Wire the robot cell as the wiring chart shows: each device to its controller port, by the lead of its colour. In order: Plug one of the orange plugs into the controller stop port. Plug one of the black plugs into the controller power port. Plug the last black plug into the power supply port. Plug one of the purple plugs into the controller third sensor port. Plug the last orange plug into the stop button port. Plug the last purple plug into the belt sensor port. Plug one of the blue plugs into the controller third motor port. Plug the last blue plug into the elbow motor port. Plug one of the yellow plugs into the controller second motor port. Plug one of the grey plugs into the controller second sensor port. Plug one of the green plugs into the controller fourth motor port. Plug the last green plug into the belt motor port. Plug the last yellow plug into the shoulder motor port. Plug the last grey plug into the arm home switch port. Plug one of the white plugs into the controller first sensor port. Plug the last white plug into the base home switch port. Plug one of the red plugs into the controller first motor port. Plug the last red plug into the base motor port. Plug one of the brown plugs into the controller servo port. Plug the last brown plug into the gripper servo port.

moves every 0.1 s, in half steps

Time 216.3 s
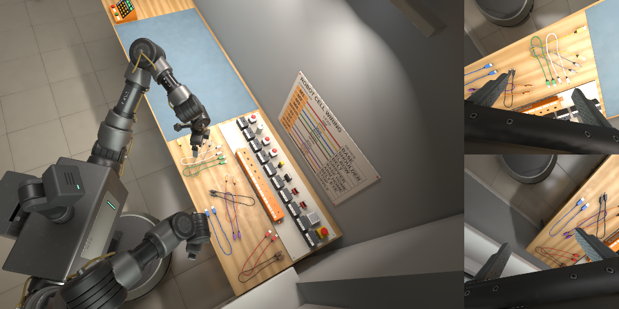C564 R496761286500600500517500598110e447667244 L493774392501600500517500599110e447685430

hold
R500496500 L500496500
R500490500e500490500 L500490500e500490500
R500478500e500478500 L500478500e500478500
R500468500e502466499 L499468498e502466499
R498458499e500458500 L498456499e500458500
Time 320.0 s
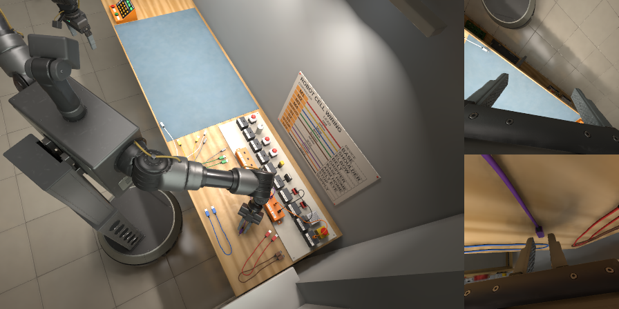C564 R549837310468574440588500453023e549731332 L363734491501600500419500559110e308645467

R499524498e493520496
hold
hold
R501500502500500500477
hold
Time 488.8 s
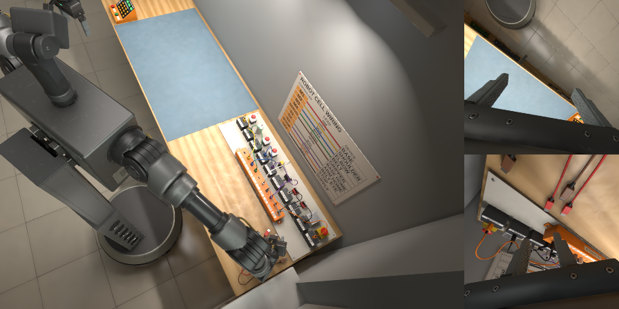C564 R587815299543576549410536523040e533705272 L363716492501600500419500559110e308628467

R502510501542562536500
R501526502533546528500e488542503
R501540502525532520500
R501538502514518511500
R500530500506508505500
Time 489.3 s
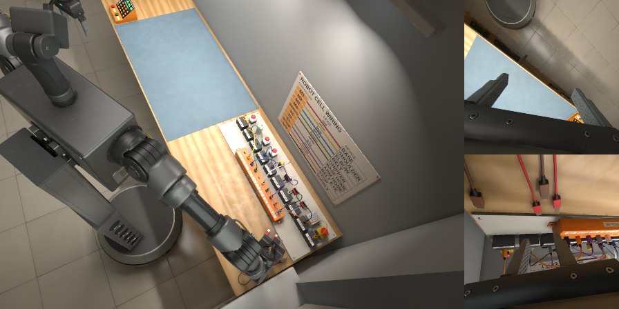C564 R587821300545572553424501564040e530714273 L363716491501600500419500559110e308628467

R499516498
hold
R500500500500500500500
hold
hold
R503510503500500500487
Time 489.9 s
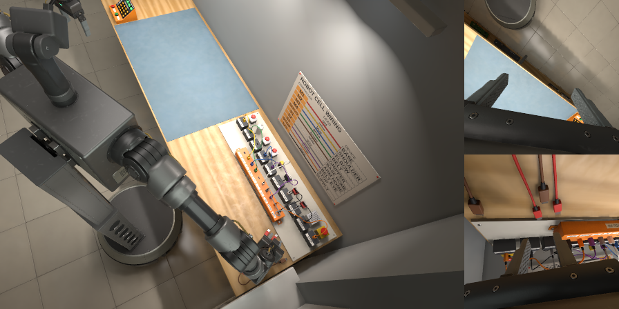C564 R587823300545572553424500565040e529717273 L363716491501600500419500559110e308628467

R506522507
R507538510
R510546512
R508554512500498500500
R509552508
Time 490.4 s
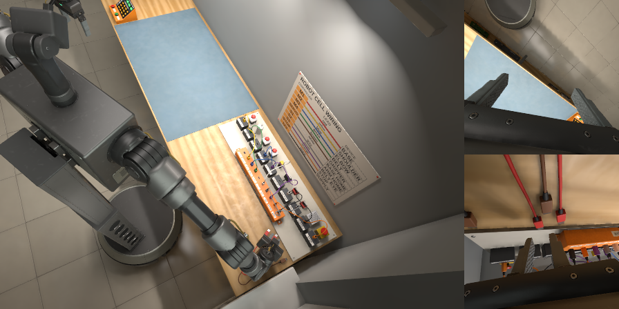C564 R589832302545572553424500565027e525728277 L363716491501600500419500559110e308628467

R504546505
R503534503
R501520502
hold
hold
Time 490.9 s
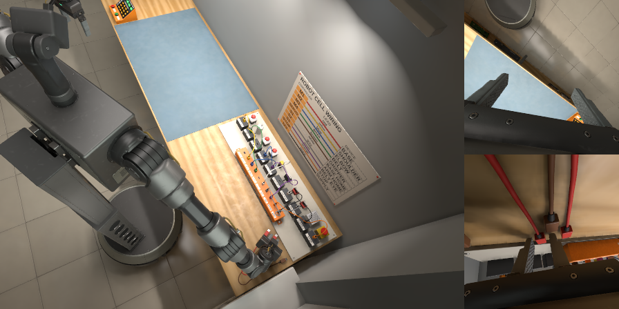C564 R589839303545572553423500564027e521738282 L363716491501600500419500559110e308628467

R499500498500500500473
hold
hold
hold
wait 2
R500492500
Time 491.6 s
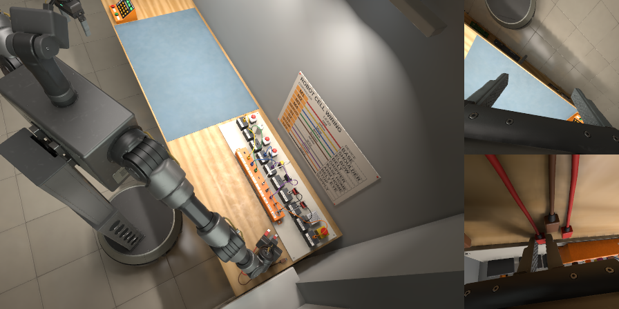C564 R589839303545572553424500564015e521739282 L363716491501600500419500559110e308628467

R498484501
R497468497
R493456496498500501500
R484438488490496501500
R471428486480488504500
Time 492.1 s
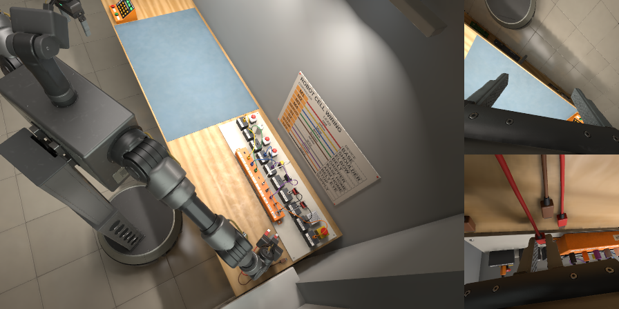C564 R588831302545573552423501564015e526726276 L363716491501600500419500559110e308628467

R451418483466478506500
R432414487454468507500
R410420499443456510500
R396428514437444514500
R389440534440438517500
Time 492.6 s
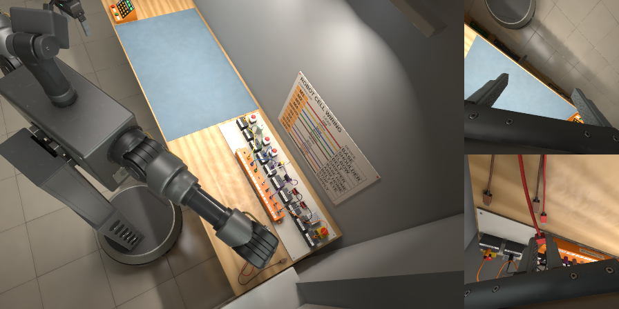C564 R571813300529591530409517537015e537688274 L363716491500600500419500559110e308628467

R389454549449434517500
R397470568458432519500
R405484582464430519500
R420498596472430517500
R429508606479430512500
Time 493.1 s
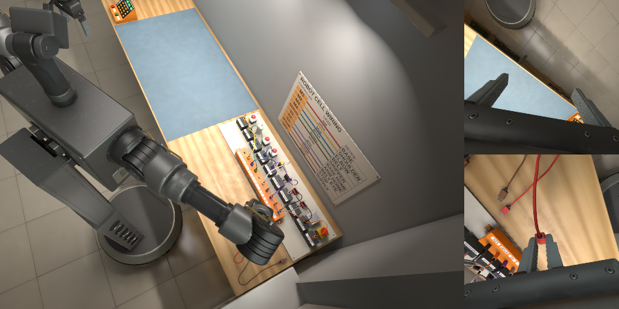C564 R548806316506600507403508479015e538685276 L363716491501600500419500559110e308628467

R439516614486430508500
R444520616490430507500e509630554
R447522618494430502500
R447522620499430498500
R449522617504432491500
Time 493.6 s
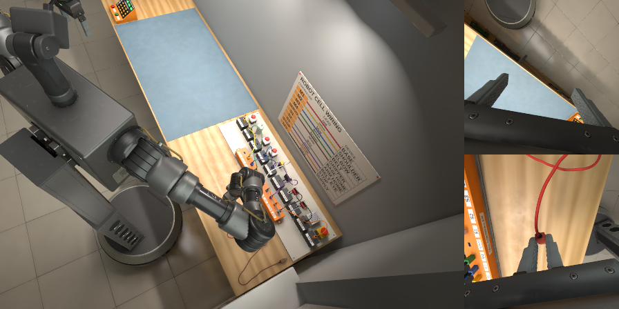C564 R534810343501600501430501429015e540714288 L363716491501600500419500559110e308628467

R449520617506432486500
R449518619506432479500e501576598
R452514620507434473500e507556610
R459510622508434462500e508542629
R470504625507434454500e499540634
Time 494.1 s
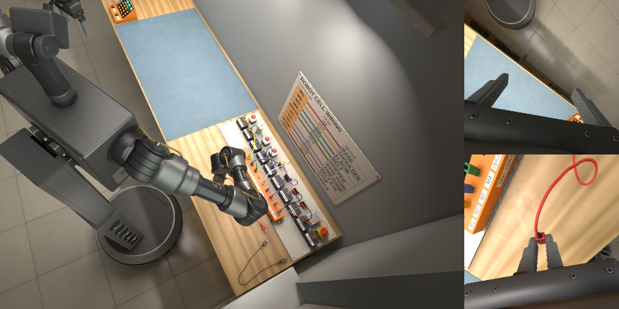C564 R523814368514599509474512404015e540731312 L363716491500600500419500559110e308628467

R489498628505436446500e485544636
R514492627501438439500
R544486616499446438500
R570484598499456438500
R595486574498468449500
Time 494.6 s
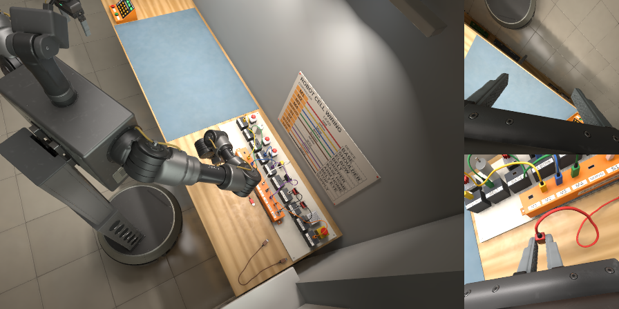C564 R527813400551581527534510406015e538736339 L363716492501600500419500559110e308628467

R609490558498478457500
R607502546498486473500
R594518535498494486500
R569532523499498496500
R544538516
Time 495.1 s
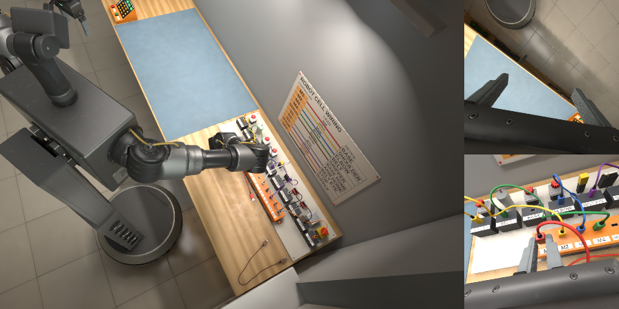C564 R549814411565569532545500411015e544719353 L363716492501600500419500559110e308628467

R523534508
R509526502
hold
R499506498
hold
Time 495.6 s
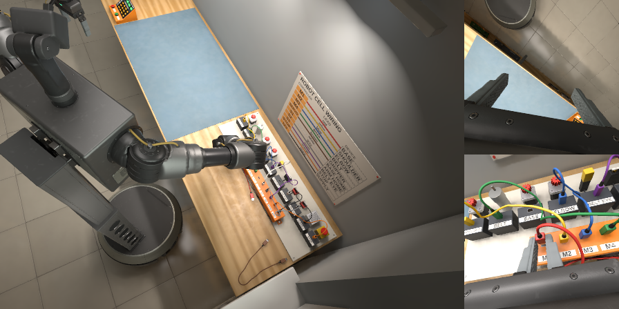C564 R553820412564569532545500411015e543720356 L363716492501600500419500559110e308628467

hold
R500506500501500498500
R500512500
R500516500501500498500
R500514500
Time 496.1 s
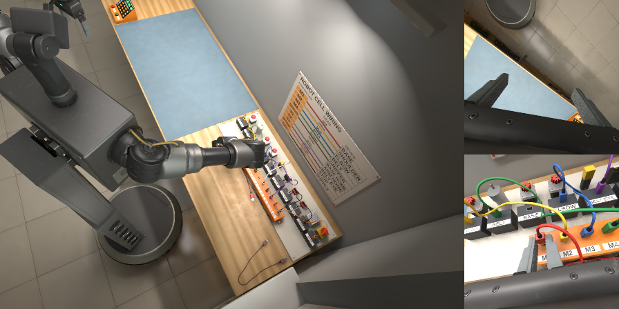C564 R553822412565568533545500411015e542721357 L363716491501600500419500559110e308628467

R500514500
R500512500
R498508499
R500506500
hold
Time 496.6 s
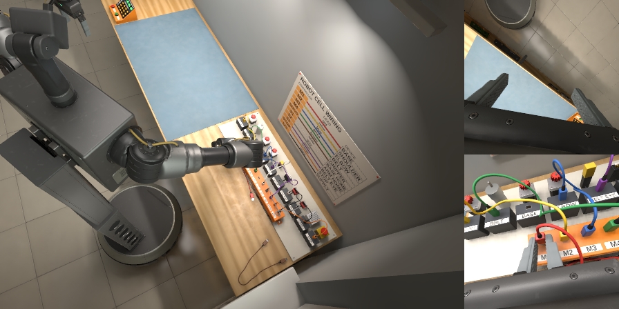C564 R553824412566568533545500411015e541723358 L363716491501600500419500559110e308628467

hold
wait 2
R498514501
R498522501
R498528501
R500530500
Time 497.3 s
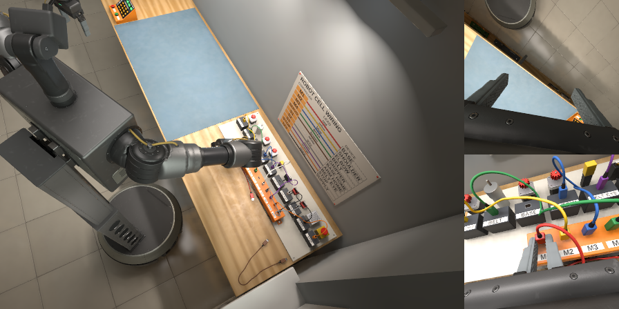C564 R553825412566567533545500411015e540724359 L362716491501600500419500559110e308628467

hold
hold
R500512500
R500502500
R500500500
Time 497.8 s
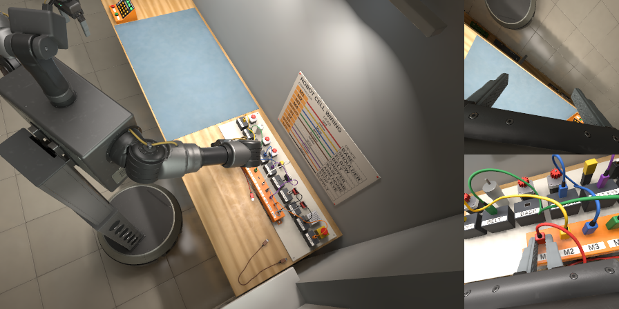C564 R553826412566567533545500411015e539725359 L363716491501600500419500559110e308628467

R498498501
hold
hold
R498498501
hold
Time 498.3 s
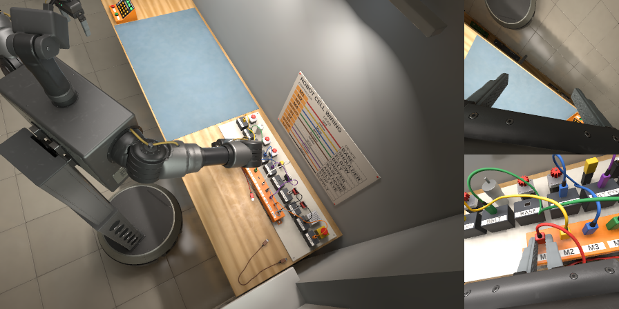C564 R553826412565568533545500411015e540724359 L363716492501600500419500559110e308628467

hold
R498498501500500500510
R498498501500500500509
hold
hold
hold
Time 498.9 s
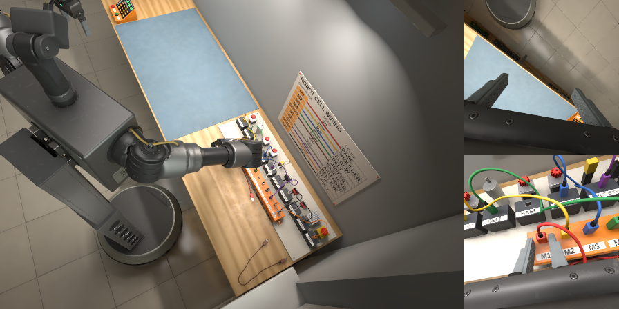C564 R553826412565568533545500411024e540724358 L363716492501600500419500559110e308628467

hold
R497494497
R492484494
R475464486
R451440475
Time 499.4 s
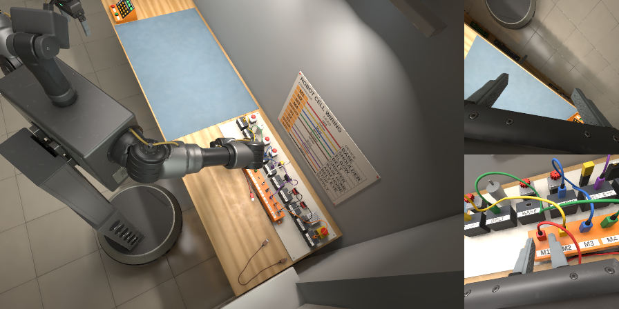C564 R551823411565568533545500411024e541723357 L363716492501600500419500559110e308628467

R434430467498496499500
R427434463493492496500
R446452464481484493516
R473474464470474490500
R503494460457462488500
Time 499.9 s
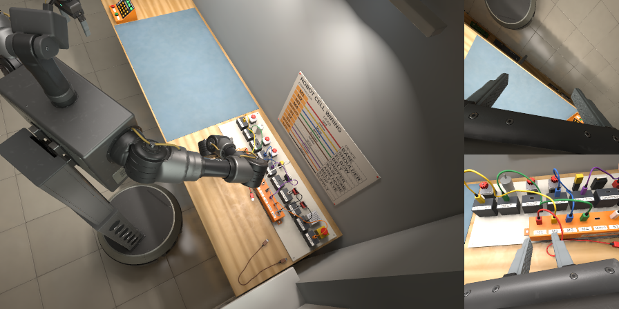C564 R538810402564570532556485418039e543727343 L363716491501600500419500559110e308628467

R522506454444454487500
R537510441433452492500
R547514424429452498500
R553516410427456507500
R558516400423458514500
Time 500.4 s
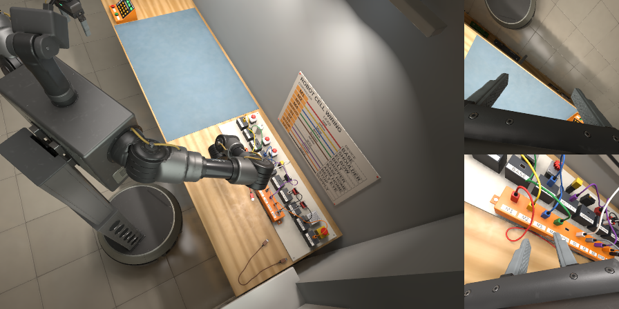C564 R547812386556582514580451465040e546720338 L363716492501600500419500559110e308628467

R558516400421462523500
R556514400419464530500
R550514406421472536500
R540516417428478538500e499482552
R532522432439486534500e492494565
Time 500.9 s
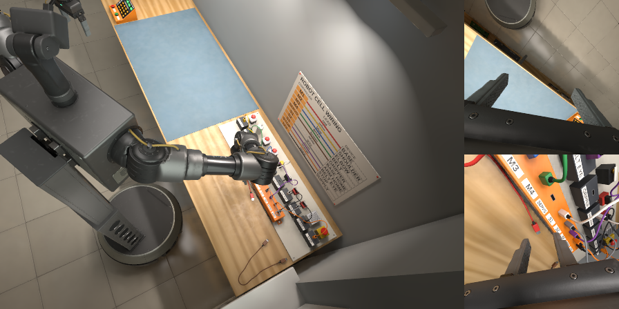C564 R558816365537589475593465512040e549713340 L363716491501600500419500559110e308628467

R525530451452492529500e484512565
R515534466468496518500e480528552
R506530484482498509500
R502520493
hold
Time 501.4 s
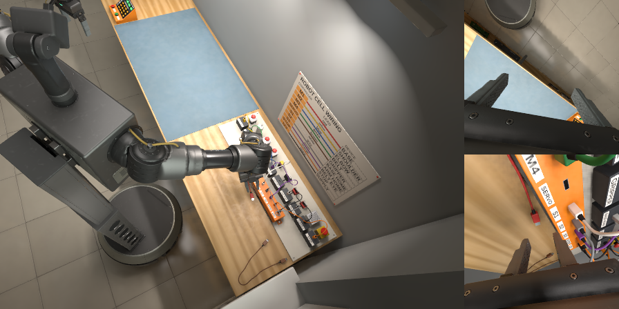C564 R562823358526585454596483523040e545717351 L363716492501600500419500559110e308628467

hold
hold
hold
R500500500500500500488
hold
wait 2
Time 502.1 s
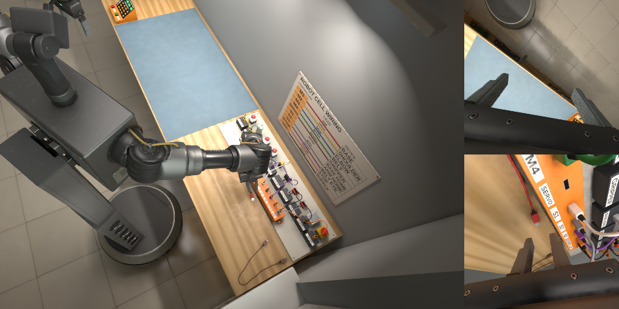C564 R562823358526585455596483523028e545717351 L363716492501600500419500559110e308628467

hold
hold
R501502498
R504504491501502502500
R506512486
R508522485
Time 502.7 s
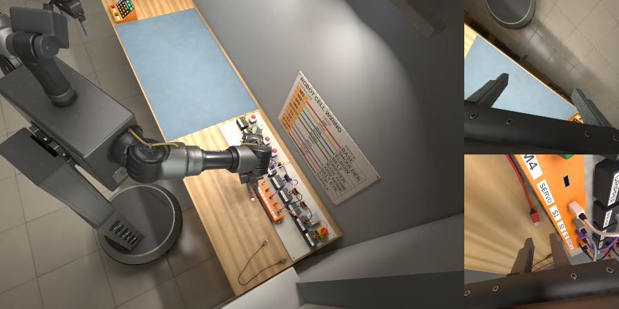C564 R563824356525585455596483522028e545717350 L363716492501600500419500559110e308628467

R505536490
R503548495
R500554500
R498554501
R500544500
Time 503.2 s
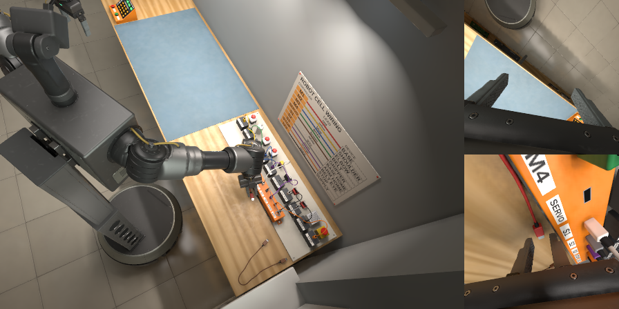C564 R563836355525585454596484522028e541725353 L363716492501600500419500559110e308628467

R500532500502500499500
R500518500
hold
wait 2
R500500500500500500472
hold
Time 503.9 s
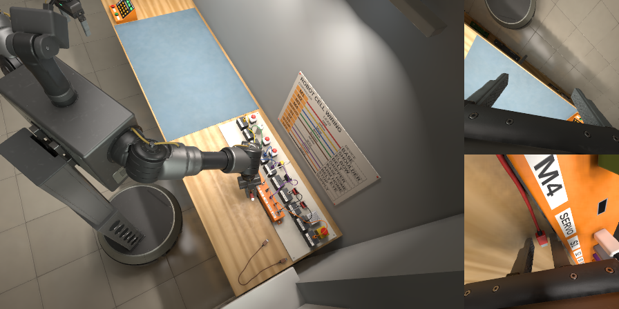C564 R563839355525586455596483521028e539728354 L363716492501600500419500559110e308628467

R500500500
hold
hold
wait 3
R496494499500498500500
R489492499500494500500
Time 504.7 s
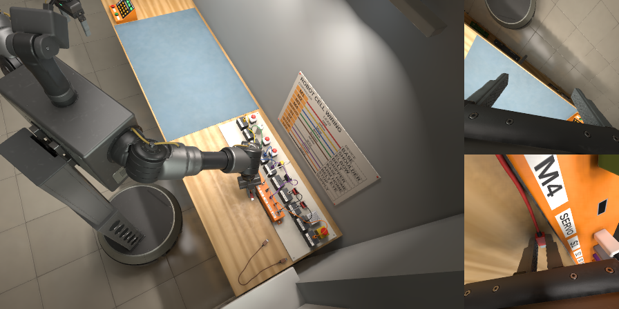C564 R563839355525586455596483522015e539728354 L363716492501600500419500559110e308628467

R477488498500484500500
R464492498500474500500
R456498498500470500500
R456506498500470500500
R466510499500478500500
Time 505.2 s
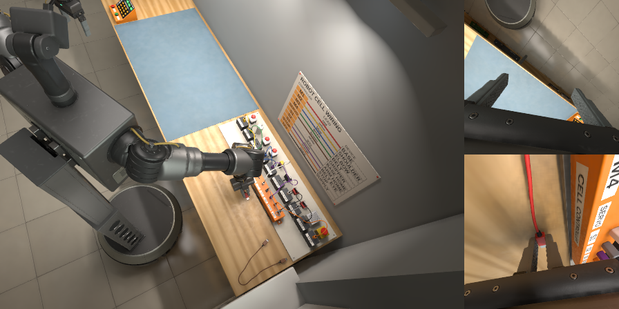C564 R555838355533586461590483540015e541726351 L363716491501600500419500559110e308628467

R479510498500486500510
R492506500500494500508
hold
hold
R499500498498500501500
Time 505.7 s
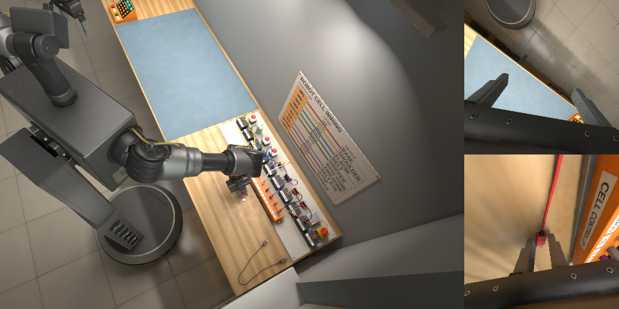C564 R553839355536586463587483545023e541727351 L363716492501600500419500559110e308628467

R499502498485500500500
R499502498471502500500
R500502500458504500500
R502498501456504500500
R501498502460504499500
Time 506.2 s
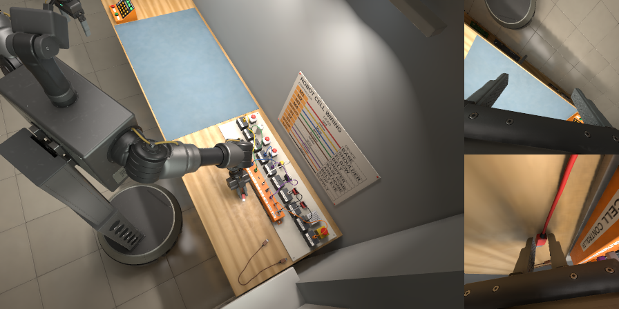C564 R553839354535575444588494547023e531735364 L363716492501600500419500559110e308628467

R500496500471502500477
hold
R499498498494500500500
hold
hold
